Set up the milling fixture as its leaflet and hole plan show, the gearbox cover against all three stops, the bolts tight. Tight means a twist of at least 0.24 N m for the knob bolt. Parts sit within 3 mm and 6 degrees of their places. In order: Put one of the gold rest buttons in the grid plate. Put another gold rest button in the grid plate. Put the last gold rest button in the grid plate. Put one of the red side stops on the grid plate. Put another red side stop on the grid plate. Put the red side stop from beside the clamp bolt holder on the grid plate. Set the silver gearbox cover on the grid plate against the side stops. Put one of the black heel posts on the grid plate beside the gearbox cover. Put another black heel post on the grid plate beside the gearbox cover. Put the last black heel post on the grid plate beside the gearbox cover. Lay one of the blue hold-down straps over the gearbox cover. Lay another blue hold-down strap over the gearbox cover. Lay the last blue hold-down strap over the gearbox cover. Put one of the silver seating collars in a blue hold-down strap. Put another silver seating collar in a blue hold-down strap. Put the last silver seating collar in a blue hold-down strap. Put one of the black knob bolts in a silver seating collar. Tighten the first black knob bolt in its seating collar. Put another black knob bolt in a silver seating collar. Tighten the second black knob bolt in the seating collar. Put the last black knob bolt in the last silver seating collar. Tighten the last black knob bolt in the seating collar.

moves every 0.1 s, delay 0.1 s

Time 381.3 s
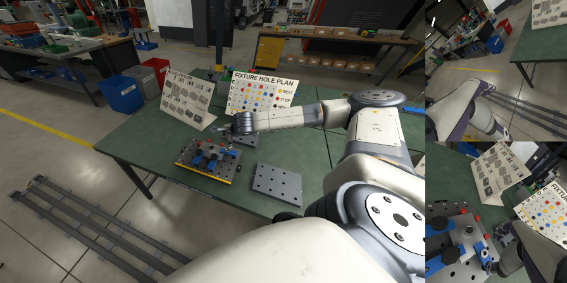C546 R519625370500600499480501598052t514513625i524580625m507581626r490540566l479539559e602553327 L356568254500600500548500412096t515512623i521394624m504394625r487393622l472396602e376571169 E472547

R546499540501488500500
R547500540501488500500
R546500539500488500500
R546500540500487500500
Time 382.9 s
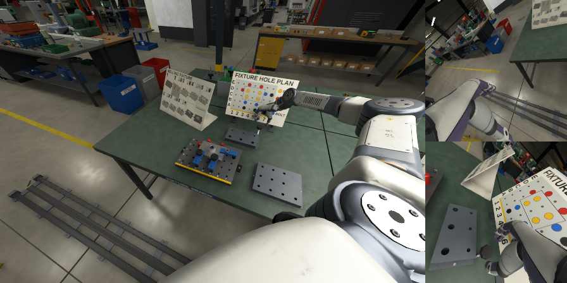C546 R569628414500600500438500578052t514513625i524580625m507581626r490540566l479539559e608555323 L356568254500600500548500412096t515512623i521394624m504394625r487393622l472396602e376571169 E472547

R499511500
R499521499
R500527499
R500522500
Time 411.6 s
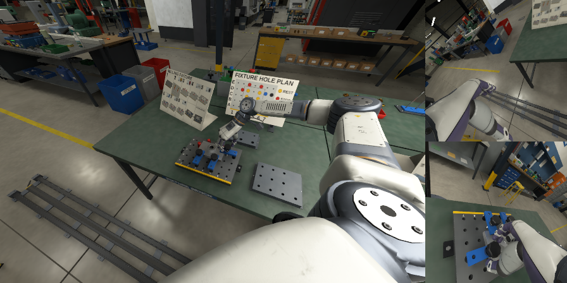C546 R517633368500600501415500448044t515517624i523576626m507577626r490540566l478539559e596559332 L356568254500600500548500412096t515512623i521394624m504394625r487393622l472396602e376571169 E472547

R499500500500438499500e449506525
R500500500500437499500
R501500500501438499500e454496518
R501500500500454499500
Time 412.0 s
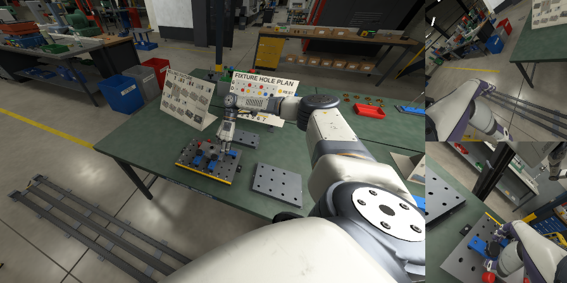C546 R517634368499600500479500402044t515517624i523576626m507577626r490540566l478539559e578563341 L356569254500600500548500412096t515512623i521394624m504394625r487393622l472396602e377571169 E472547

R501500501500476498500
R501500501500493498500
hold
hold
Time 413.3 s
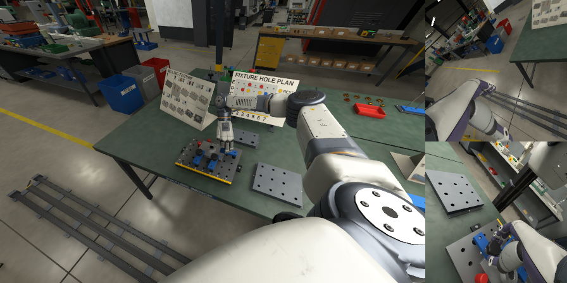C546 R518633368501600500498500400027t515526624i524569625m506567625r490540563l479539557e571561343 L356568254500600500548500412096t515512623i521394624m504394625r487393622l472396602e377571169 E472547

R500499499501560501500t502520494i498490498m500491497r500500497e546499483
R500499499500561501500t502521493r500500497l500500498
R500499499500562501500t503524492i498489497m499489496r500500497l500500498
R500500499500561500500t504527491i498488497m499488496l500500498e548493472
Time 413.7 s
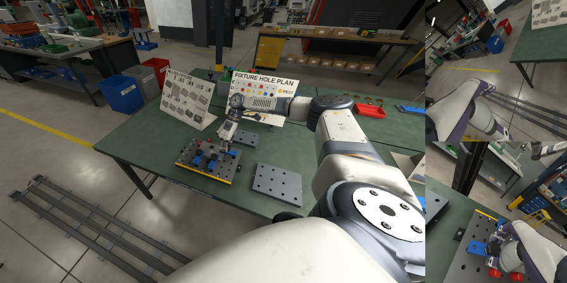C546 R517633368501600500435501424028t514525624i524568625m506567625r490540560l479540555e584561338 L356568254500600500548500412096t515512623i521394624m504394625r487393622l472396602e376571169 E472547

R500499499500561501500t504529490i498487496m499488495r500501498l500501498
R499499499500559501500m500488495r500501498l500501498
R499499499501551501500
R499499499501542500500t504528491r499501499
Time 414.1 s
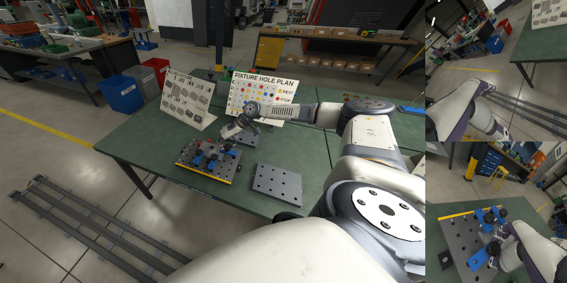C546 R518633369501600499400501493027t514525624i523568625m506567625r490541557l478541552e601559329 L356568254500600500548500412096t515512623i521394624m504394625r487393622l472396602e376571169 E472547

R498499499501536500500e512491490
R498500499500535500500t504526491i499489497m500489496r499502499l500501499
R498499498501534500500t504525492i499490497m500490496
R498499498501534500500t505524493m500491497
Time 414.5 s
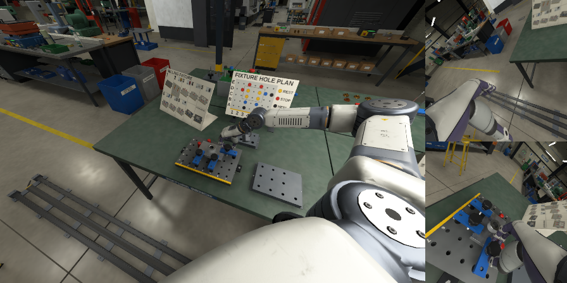C546 R518633368501600499411501546027t513525624i524568625m506567625r490542556l478542551e607556323 L356568254500600500548500412096t515512623i521394624m504394625r487393622l472396602e376571169 E472547

R498500499501534500500t505523493i499491498
R498500499500537500500
R498499499500541500500t506522494
R497499499501545500500
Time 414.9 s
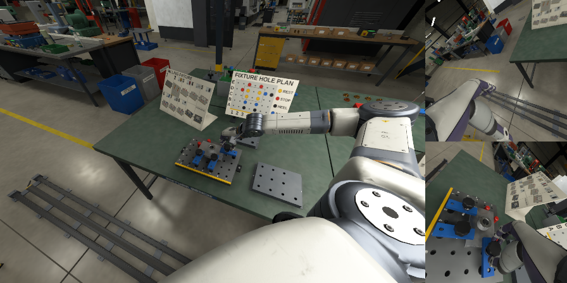C546 R518633368500600499437501578027t513526624i524568625m506567625r490543556l478542551e607557323 L356568254500600500548500412096t515512623i521394624m504394625r487393622l472396602e376571169 E472547

R497500500501551499500t506523493i498490497
R497499500501557499500
R497499500500562499500e454514532
R497499500501563499500t506524492i498489497m500489496
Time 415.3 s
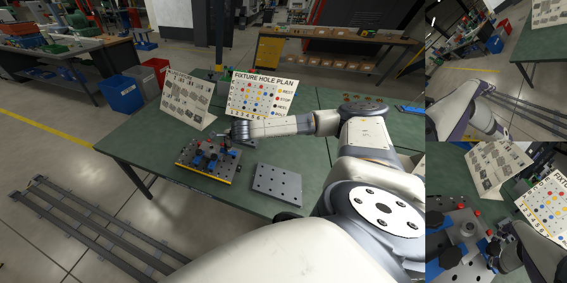C546 R518633368499600499511501599027t514525624i523568625m506567625r490543556l478542551e595562332 L356568254500600500548500412096t515512623i521394624m504394625r487393622l472396602e376571169 E472547

R497499501500563499500t506526492i498488497e447514528
R497499501500558499500t507527491m499488495
R497499501500537499500
R497499501500516499500
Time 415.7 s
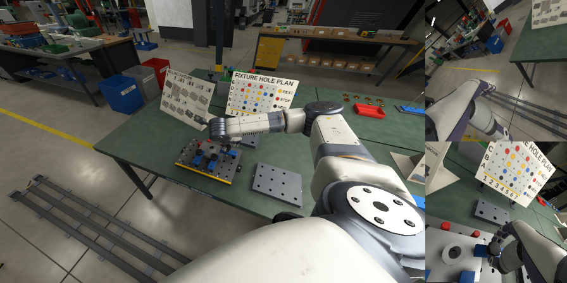C546 R518634368499600500571501571027t514526624i523569625m506567625r490543556l478542551e582567339 L356568254500600500548500412096t515512623i521394624m504394625r487393622l472396602e376571169 E472547

R498499501500503499500i499487496
hold
hold
Rt505528490i498486496
Rm501487495
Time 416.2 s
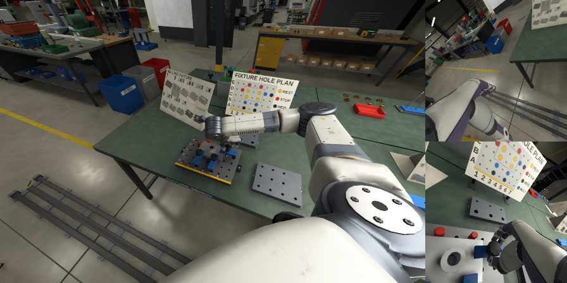C546 R518634368499600500575501566027t515526624i523569625m506567625r490543556l478542551e579568340 L356568254500600500548500412096t515512623i521394624m504394625r487393622l472396602e376571169 E472547

hold
Rt504522493i499489497m500490496
Rt501508498i500496499m499497499
R497500502500496500500t500499500i500501500m499501500
R498500502500478500500t500497500i500503500m500503500
R498500502500458500500t500495500i500505500m500505500e528488489
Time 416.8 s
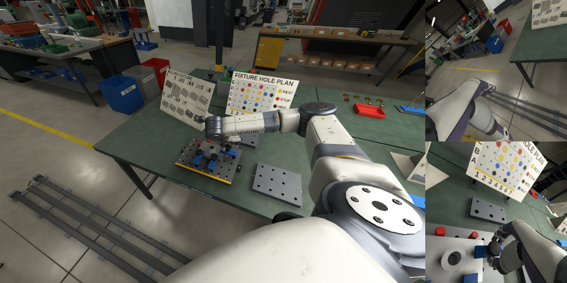C546 R518634368499600499569501572031t515524624i523571625m505570625r490543556l478542551e580568339 L356568254500600500548500412096t515512623i521394624m504394625r487393622l472396602e377571169 E472547

R500500501501445500500t501491500i500508500m501507500r500498504l500498503
R500499499501442500500i500504500m501507500r500499504l500499503
R501499499500441500500t500496500m501503500r500498507l501498506
R501499499500441500500l501499502e542485471
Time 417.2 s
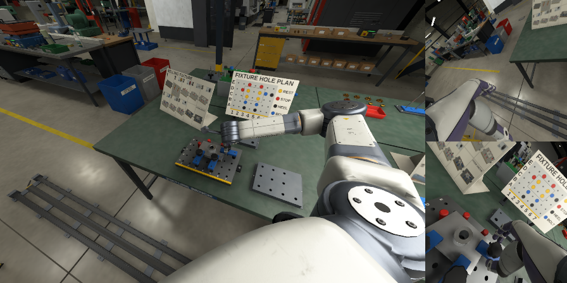C546 R517633368500600499504501600046t515516624i523577625m506577625r490541560l478541554e596562332 L356568254500600500548500412096t515512623i521394624m504394625r487393622l472396602e376571169 E472547

R501500501501444500500t500501500r500500504l501498503
R500500500501448501500r500500502l501499503e525484480
R500500500500454501500r500500502
R500499501500459501500r500500502
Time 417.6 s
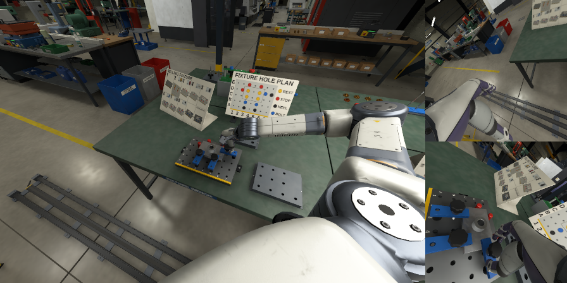C546 R517634368501600499445501584044t515517624i523576625m506576625r490541564l479539558e605558325 L356568254500600500548500412096t515512623i521394624m504394625r487393622l472396602e376571169 E472547

R501500501500463500500l500500501
R501500501500465500500r500500501
R500500501500466501500
R500500501500466501500
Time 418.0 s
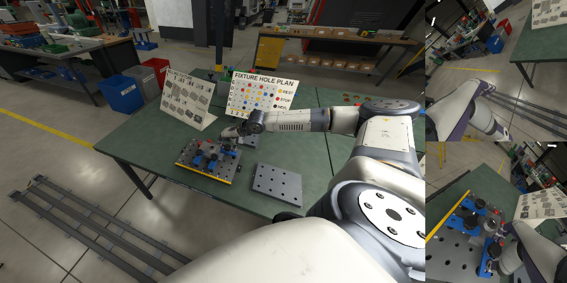C546 R518634368501600499413501549044t515517624i523576625m506576625r490541566l479539559e607556323 L356568254500600500548500412096t515512623i521394624m504394625r487393622l472396602e376571169 E472547

R499500501500466500500
R500500500500463500500e487502512
R499500500500457500500
R499500500500453501500
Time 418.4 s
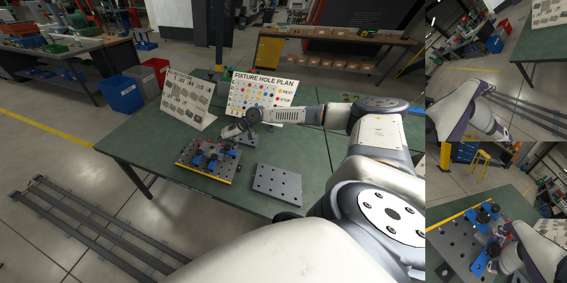C546 R518634368501600500400501504044t515517624i523576625m506576625r490540566l479539559e604556326 L356568254500600500548500412096t515512623i521394624m504394625r487393622l472396602e376571169 E472547

R499500500500448501500e468507524
R500500500500445500500
R500499500500441500500
R499500500500441499500e453505525
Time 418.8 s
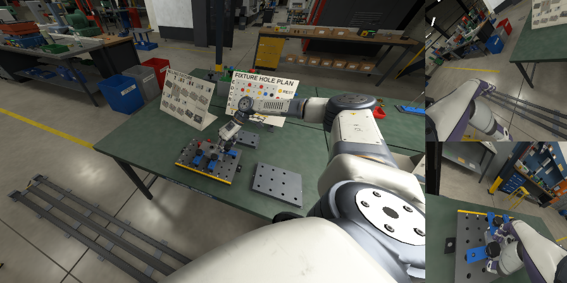C546 R517633368500600501420501440044t515517624i523576625m506576625r490540566l479539559e593558334 L356568254500600500548500412096t515512623i521394624m504394625r487393622l472396602e376571169 E472547

R499500500500441499500
R500500500500441499500
R501500500500441499500e455498516
R501500500500447499500
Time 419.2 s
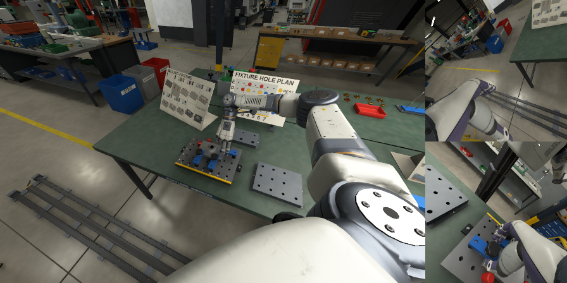C546 R517633368499600500484500401044t515517624i523576625m506576625r490540566l479539559e577560342 L356568254500600500548500412096t515512623i521394624m504394625r487393622l472396602e376571169 E472547

R500500501500466499500
hold
hold
R501500501501500499500
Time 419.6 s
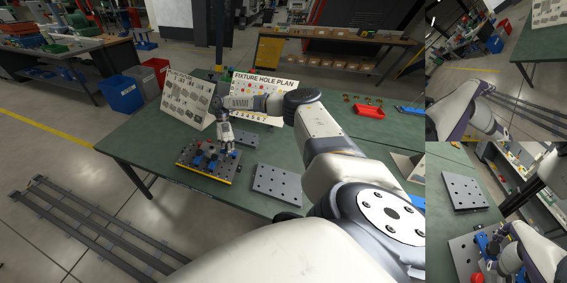C546 R517634368500600500523500403044t515517624i523576625m506576625r490540566l479539559e567560345 L356569254500600500548500412096t515512623i521394624m504394625r487393622l472396602e377572169 E472547

R501500500
hold
Rt500502500i501498500m500498500
Rt500509500i501492500m500492500
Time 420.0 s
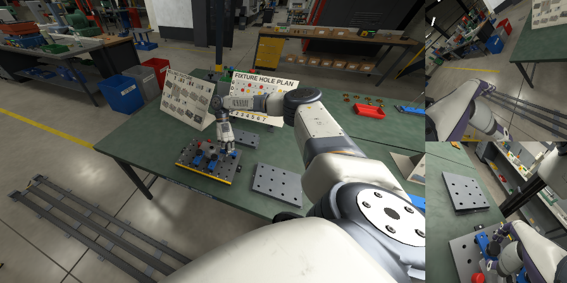C546 R517634368500600500523500403044t515517624i523576625m506576625r490540566l479539559e567560345 L356569254500600500548500412096t515512623i521394624m504394625r487393622l472396602e377572169 E472547

Rt501511499i500495500m500495499r500500499l500501499
Rt500504500i500495500m500495500r501500500l500501500
Rt500498500i500495500m500495500
Ri500501500m500496500
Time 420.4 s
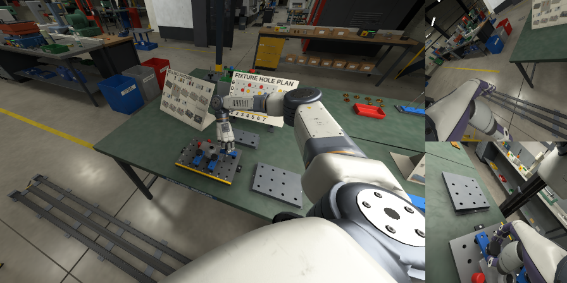C546 R517634368500600500523500403032t515524624i524571625m506570625r490540566l478539559e567560345 L356569254500600500548500412096t515512623i521394624m504394625r487393622l472396602e377572169 E472547

Rt500503500i499498500m500499500r499500500
Rt501518496i499492498m500494497r499500498l500500499
R500500501500501500500t502528491i498486496m499489495r499500497l501500497
R500500501500516500500t502524492r500500497
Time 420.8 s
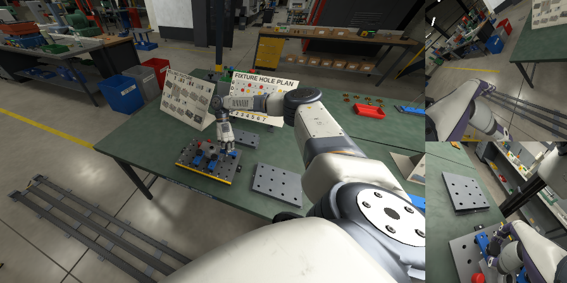C546 R517634368500600500523500403029t515525624i524569625m506568625r490540565l478540559e567560345 L356569254500600500548500412096t515512623i521394624m504394625r487393622l472396602e377572169 E472547

R500500500500538500500t502524493i498486497m500488496r500500497
R500500500500555500500t503524492i498485496m500488496r500500497l501500498e537501488
R500500499500562501500t503523493i498486496l500500498
R500500500500563501500t504527491i498485496m500488496r500500497l500500498e549496480
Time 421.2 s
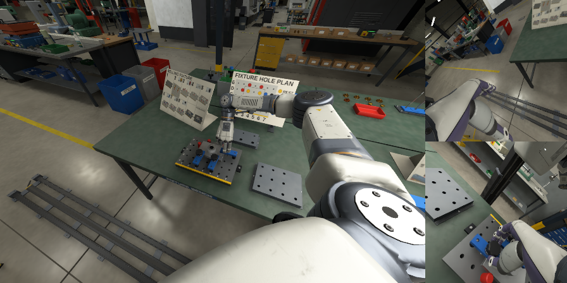C546 R517634368501600500474501403027t514526624i524568625m506567624r490540561l479540555e574561343 L356569254500600500548500412096t515512623i521394624m504394625r487393622l472396602e377571169 E472547

R500500499500563501500t504530489i498484495m500487495l500500498
R500500499500562500500t504533488i498483495m500486495r500501497l500501498
R500500499500562500500t504531489l500501498e546491471
R499500499500557501500t505530489i497485495m499487495r500501498l500501498
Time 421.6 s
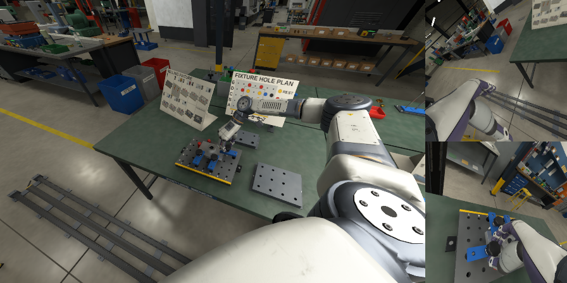C546 R518634369502600500407501463026t513525624i525568625m506566625r490541558l478541553e596558332 L356569254500600500548500412096t515512623i521394624m504394625r487393622l472396602e376572169 E472547

R499500499501549501500t506528490i497486496m499488495r500501498
R499500499501543500500t506526491i497488496m500490496l500501499e520489484
R499500499501538500500t505525493i498488497m501491497r500501499
R498500498500534500500t505524493r500502499
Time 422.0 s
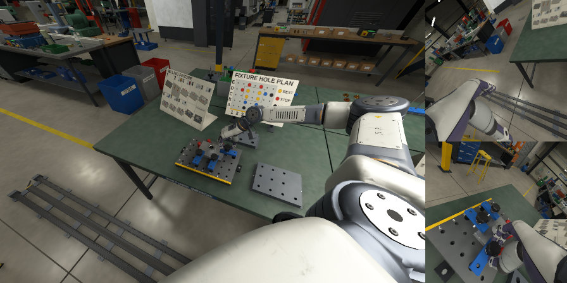C546 R518634369501600499401501516027t514525624i524568625m506566624r490542556l478541551e604556326 L356568254500600500548500412096t515512623i521394624m504394625r487393622l472396602e376572169 E472547

R498500498500532501500e506495495
R498500498500531500500t505524493i498489497m500491497
R498500498501532500500t506522493i499490497m500492497
R498500498501533500500t506522494
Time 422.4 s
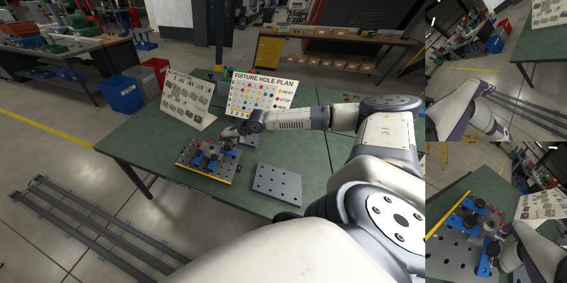C546 R518634369500600499417501556027t513525624i524568625m506566625r490543556l478542551e606553324 L356569254500600500548500412096t515512623i521394624m504394625r487393622l472396602e376572169 E472547

R498500498501535500500
R497500498500539500500t506525492i498488496m499490496e488504511
R497500499500547499500t506526492
R497500499500554499500t507526492
